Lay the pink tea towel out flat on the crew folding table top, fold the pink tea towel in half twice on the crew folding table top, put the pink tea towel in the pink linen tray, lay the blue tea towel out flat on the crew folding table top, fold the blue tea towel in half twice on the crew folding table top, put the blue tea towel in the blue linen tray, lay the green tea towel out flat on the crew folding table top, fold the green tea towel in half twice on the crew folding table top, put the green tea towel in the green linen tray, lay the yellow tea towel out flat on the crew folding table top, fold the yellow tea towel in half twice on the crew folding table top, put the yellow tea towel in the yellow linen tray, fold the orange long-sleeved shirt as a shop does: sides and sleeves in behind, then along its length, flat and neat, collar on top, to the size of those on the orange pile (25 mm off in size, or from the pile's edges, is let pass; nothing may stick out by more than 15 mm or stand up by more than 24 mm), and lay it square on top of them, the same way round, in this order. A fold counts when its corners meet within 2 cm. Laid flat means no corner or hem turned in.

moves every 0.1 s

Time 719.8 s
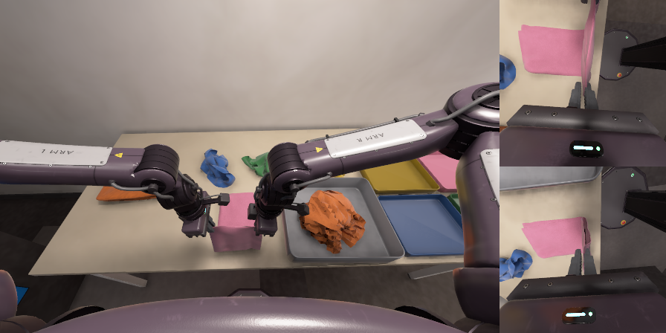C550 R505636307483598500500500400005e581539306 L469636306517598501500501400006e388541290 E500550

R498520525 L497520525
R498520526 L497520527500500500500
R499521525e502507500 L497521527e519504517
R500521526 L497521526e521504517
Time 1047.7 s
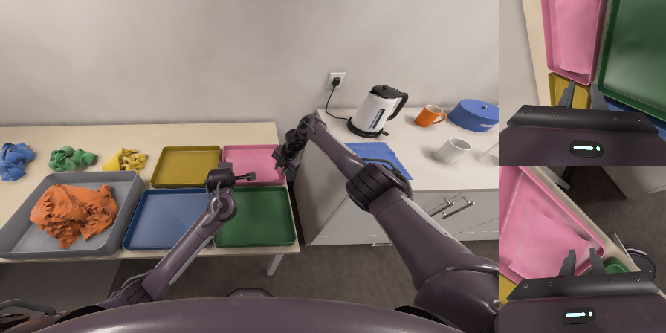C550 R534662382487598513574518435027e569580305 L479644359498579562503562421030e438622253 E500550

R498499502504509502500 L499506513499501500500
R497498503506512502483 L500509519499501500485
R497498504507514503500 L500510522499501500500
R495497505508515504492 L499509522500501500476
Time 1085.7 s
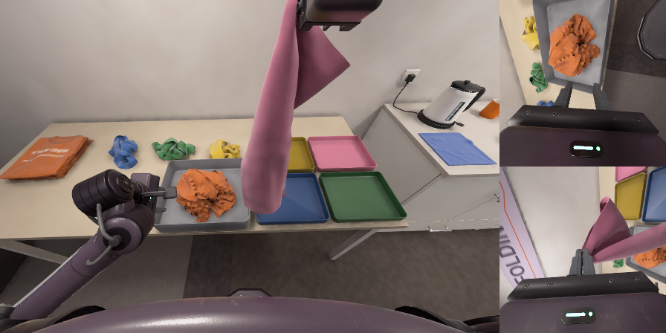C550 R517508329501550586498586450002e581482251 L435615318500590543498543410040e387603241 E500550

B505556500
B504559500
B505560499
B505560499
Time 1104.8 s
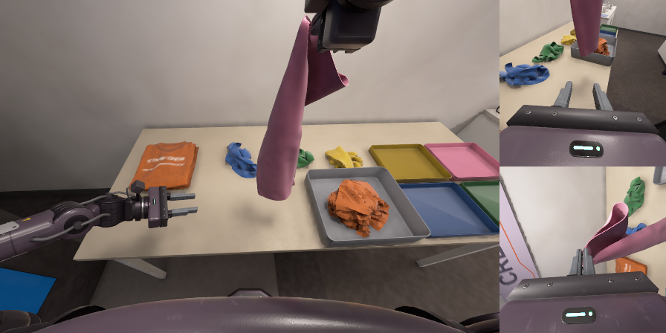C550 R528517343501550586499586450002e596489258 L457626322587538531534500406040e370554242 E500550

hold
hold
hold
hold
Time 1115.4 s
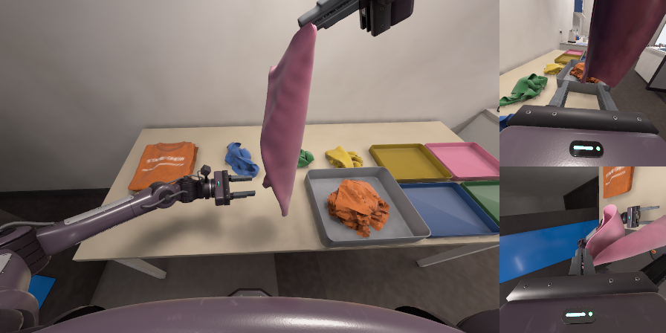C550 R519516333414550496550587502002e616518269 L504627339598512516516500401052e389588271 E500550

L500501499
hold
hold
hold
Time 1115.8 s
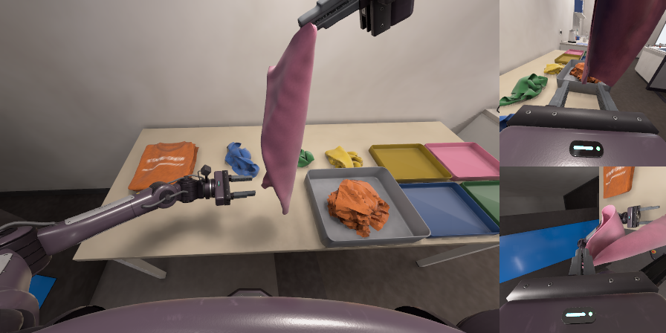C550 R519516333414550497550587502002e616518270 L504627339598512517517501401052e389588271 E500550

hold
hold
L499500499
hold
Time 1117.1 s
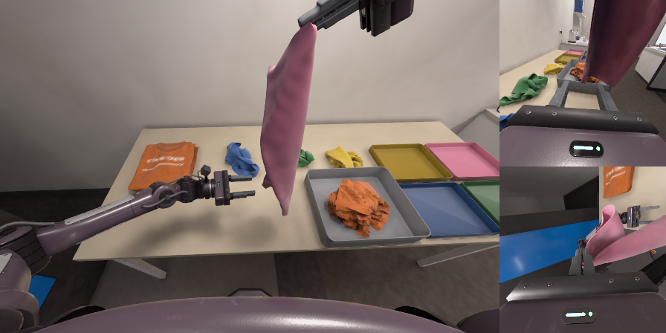C550 R519516333414550496550587502002e616518270 L503627339598512517517501401052e389588271 E500550

hold
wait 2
L501500498
L504500498500500500503
L509501498
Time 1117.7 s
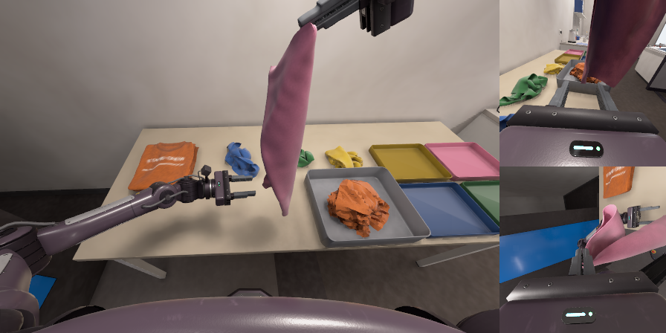C550 R519516333414550496550587502002e616518270 L504627339598512517517500401052e389589271 E500550

L514501499500500500496
L517501499
L518501499500500500494
L519501498
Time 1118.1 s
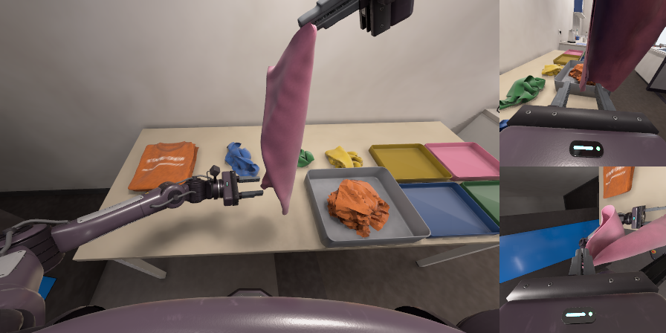C550 R519516333414550497550586502002e616518269 L510627339598512516517500401047e393591274 E500550

L519501498
L517501498
L515501499
L510501499
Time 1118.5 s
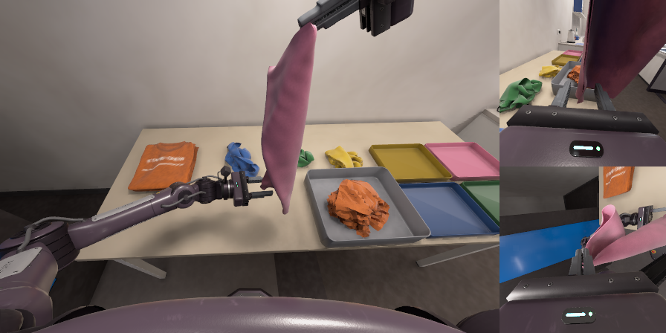C550 R519516333414550496550587502002e616518269 L519627338598512516517500401046e397594276 E500550

L505501499500500500503
hold
hold
L499500498500500500495
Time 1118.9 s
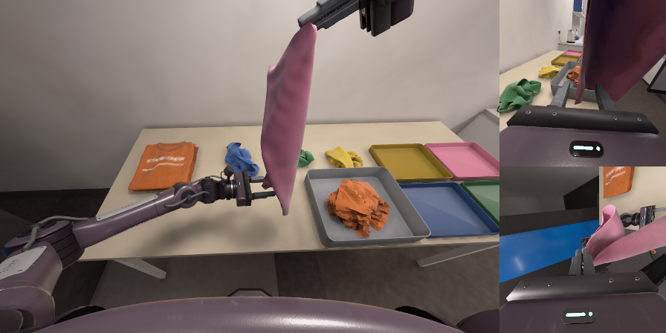C550 R519516333414550496550587502002e616518269 L520627338598512516517500401049e398595277 E500550

hold
L500501499
L500501499500500500505
hold
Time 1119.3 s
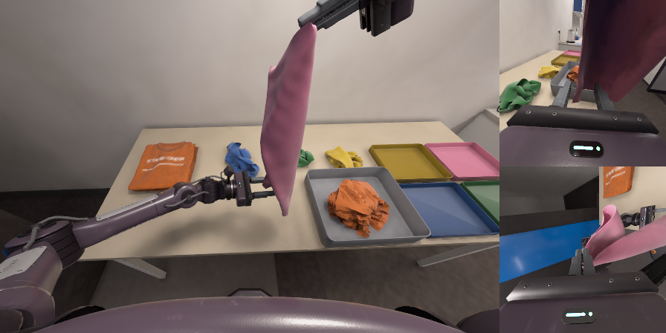C550 R519516333414550496550587502002e616518269 L521627338598512516516500401044e398595277 E500550

hold
hold
hold
hold
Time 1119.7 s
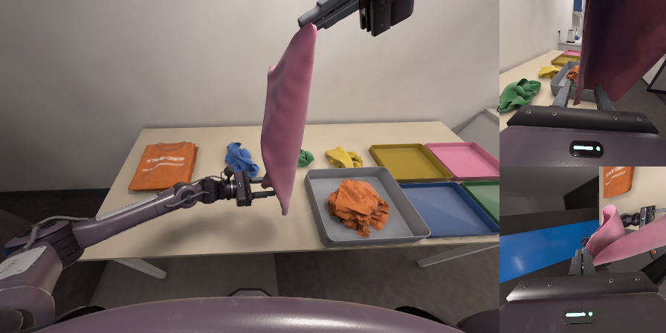C550 R519516333414550496550587502002e616518269 L521627338598512516516500401044e398595277 E500550

hold
hold
hold
L499500499501500500491
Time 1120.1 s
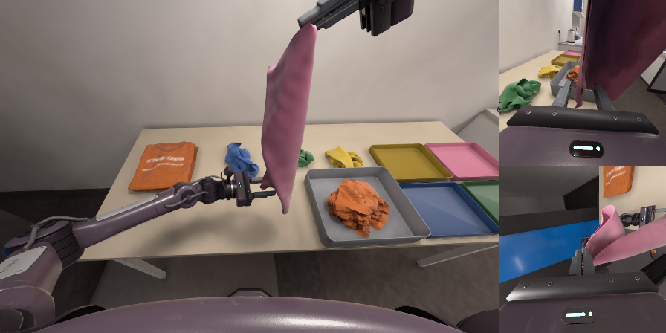C550 R519516333414550496550587502002e616518269 L521627338598512516516500401044e398595277 E500550

hold
L500501499500500500500
L500501499
hold
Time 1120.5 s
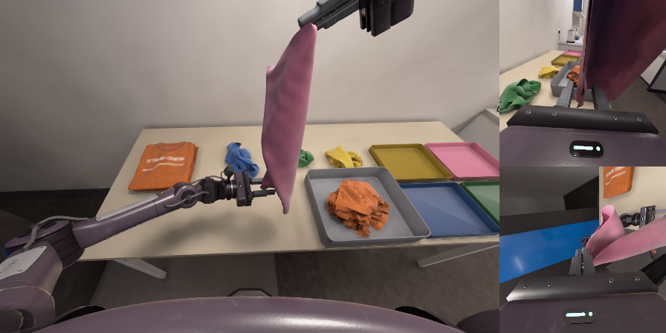C550 R519516333414550496550587502002e616518269 L521627338598512516516500401035e398595277 E500550

hold
L499500499500500500492
hold
L499500499500500500491
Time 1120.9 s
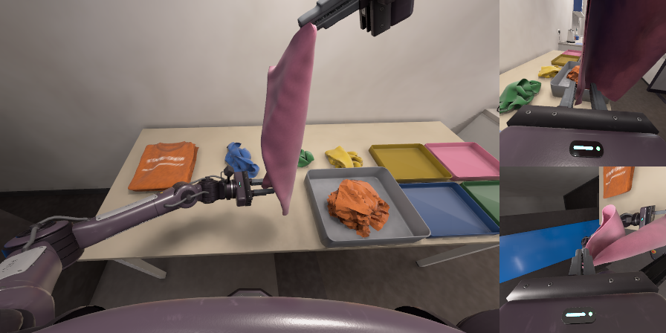C550 R519516333414550496550587502002e616518269 L520627338598513516517500401027e398594277 E500550

L500501499
L500501499500500500492
hold
L499500499500500500495
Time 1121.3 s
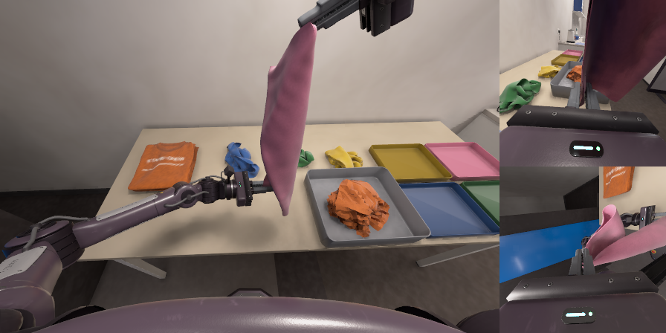C550 R519516333414550496550587502002e616518269 L521627338598513516516500401009e398595277 E500550

L499500499500500500495
hold
hold
hold
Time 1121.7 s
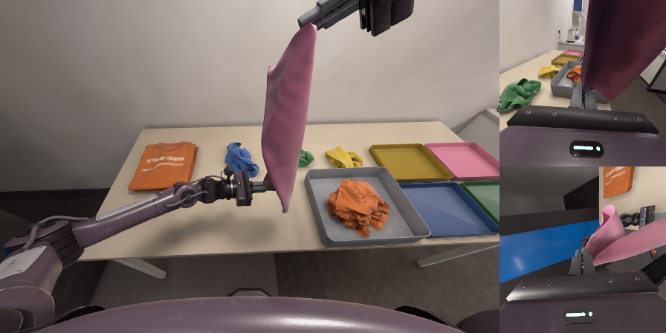C550 R519516333414550496550587502002e616518269 L520627338598513516517500401003e398594277 E500550

hold
hold
hold
hold
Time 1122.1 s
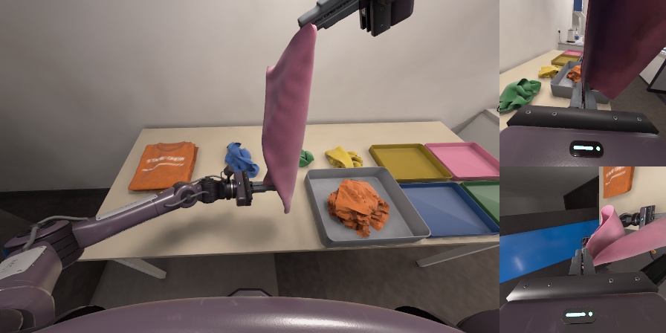C550 R519516333414550496550587502002e616518269 L520627338598513516517500401003e398594277 E500550

hold
hold
hold
hold
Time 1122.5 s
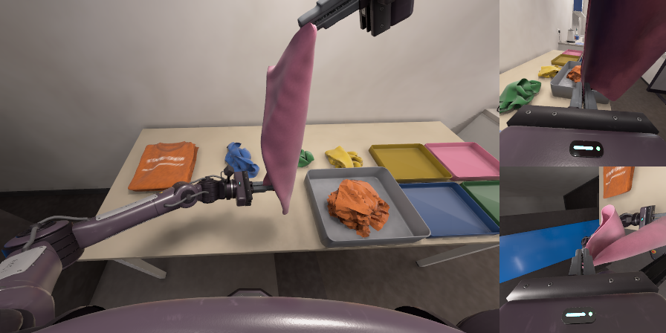C550 R519516333414550496550587502002e616518269 L520627338598513516517500401003e398594277 E500550

hold
hold
hold
hold
hold
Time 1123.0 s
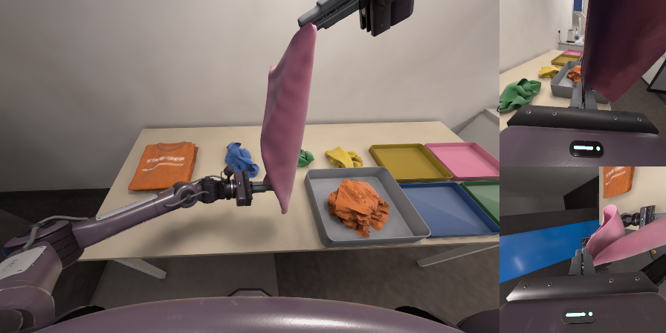C550 R519516333414550496550587502002e616518269 L520627338598513516517500401003e398594277 E500550

hold
hold
hold
hold
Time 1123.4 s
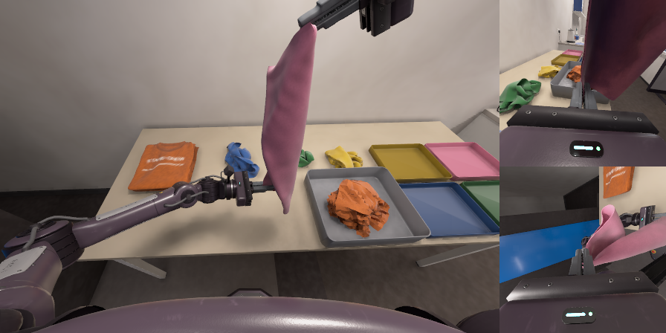C550 R519516333414550496550587502002e616518269 L520627338598513516517500401003e398594277 E500550

hold
hold
hold
hold
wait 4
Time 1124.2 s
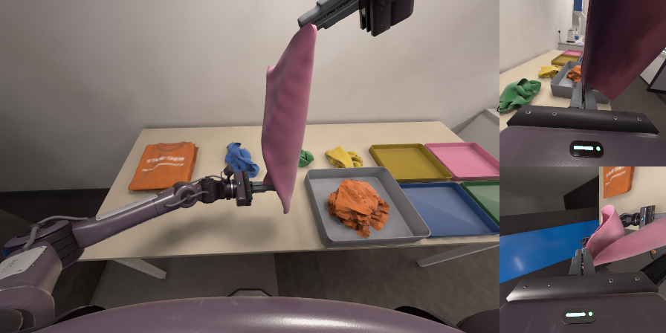C550 R519516333414550496550587502002e616518269 L520627338598513516517500401003e398594277 E500550

hold
hold
hold
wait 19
R501504499499501499500 L496500499500500501500
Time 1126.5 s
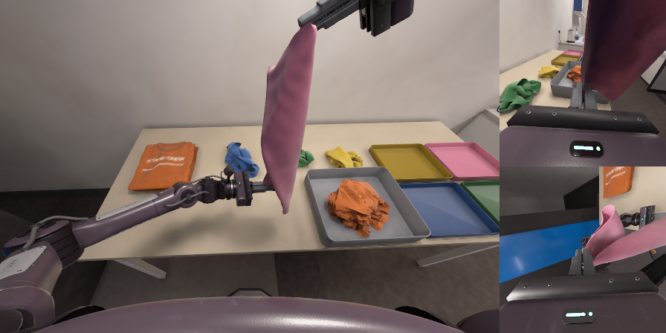C550 R519516333414550496550587502002e616518269 L520627338598513516516500401003e398594277 E500550

R504508500498504498500 L491499499500500503500
R508515501495507497500 L484497500500500506500
R512522501493510495500 L478496501500501509500
R516527502491512494500 L473495501499501511500
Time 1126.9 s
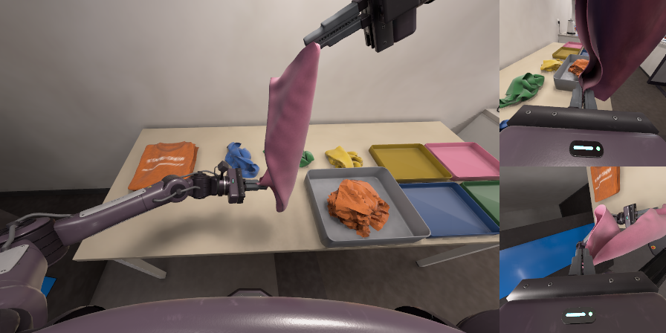C550 R523523335417555502554583488002e618519267 L513626339596523516516501401003e394590276 E500550

R517529503491512493500 L471494501499501512500
R517529504491513493500 L469495501499501512500e485473501
R517529504490513493500 L469496500498502512500
R517529503490513493500 L469495500498502512500
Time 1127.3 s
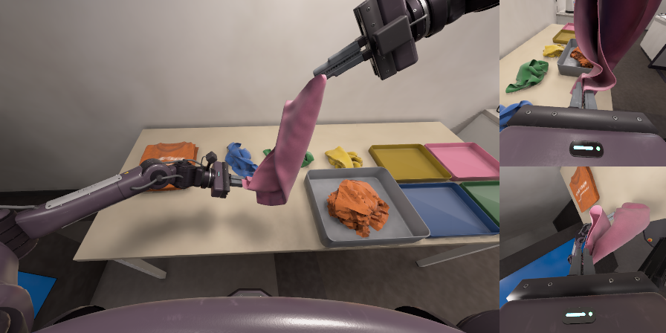C550 R531536337423564509557574465002e620521265 L499624340590541513514501401003e386579275 E500550

R516530503490513492500 L469495500499501512500
R517530503491513493500e499497498 L469495500499501512500
R517532503491513493500 L469496500499501512500
R516534503490512493500 L469498500499502512500
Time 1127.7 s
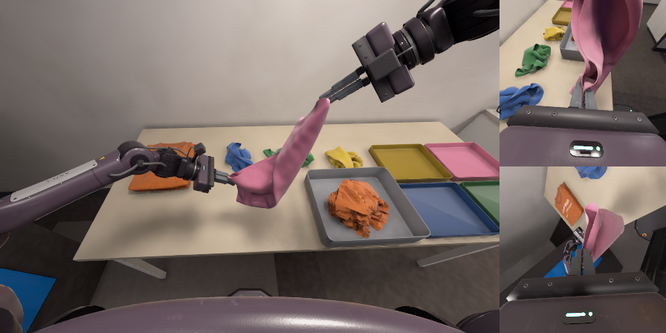C550 R539550339433573513556562444002e621522263 L486621340582557511512502401003e382571274 E500550

R514538503490512493500 L469500500499502512500
R512542504491513493500 L469502501499501512500
R511544503491513493500 L469504500498501512500
R511544502491513493500e498502507 L470504500498501512500
